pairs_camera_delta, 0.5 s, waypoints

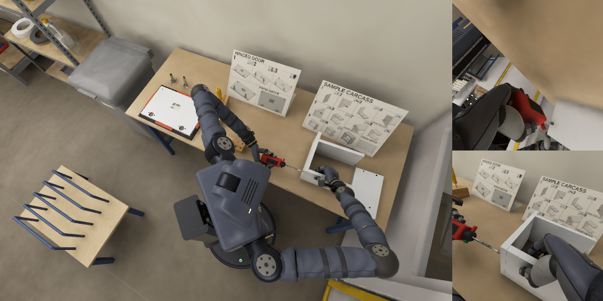R 462 126 1172, -27 21 94, 29 -91 28, 9, tips 16 32 124, 21 57 125, 3 55 125, -13 53 121, -28 52 109. L 253 55 1245, 91 33 -24, 24 -91 -33, 35, tips 14 -23 124, 23 -73 126, 6 -73 125, -12 -65 121, -28 -67 109. Base. Camera 1282, -11 -40 -91

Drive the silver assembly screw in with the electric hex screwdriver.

R: position x=-1 y=+5 z=+13 rotation rx=-0.5 ry=-0.4 rz=+0.2 grip=-9 thumb thumb_x=+6 thumb_y=+47 thumb_z=-28 index index_x=-1 index_y=-27 index_z=-14 middle middle_x=+1 middle_y=-13 middle_z=-7 ring ring_x=+1 ring_y=-6 ring_z=-2 little little_x=+1 little_y=-1 little_z=+0 | L: position x=+12 y=+3 z=-3 rotation rx=+0.8 ry=+0.3 rz=+0.0 grip=-17 thumb thumb_x=+7 thumb_y=-47 thumb_z=-22 index index_x=-3 index_y=+30 index_z=-10 middle middle_x=-1 middle_y=+17 middle_z=-5 ring ring_x=+0 ring_y=+0 ring_z=+0 little little_x=+0 little_y=+0 little_z=+0 | base forward=+0 left=+0 turn_left=+0.0
